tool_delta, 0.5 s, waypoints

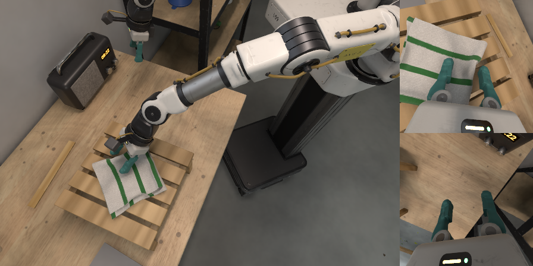R -186 576 601, -25 97 -9, -34 0 94, 54. L -192 614 243, -58 73 -36, -53 0 85, 47. Camera 771, 3 88 47, 100 -3 0

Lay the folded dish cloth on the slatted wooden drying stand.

R500500500500500500500 L484499348500501500500
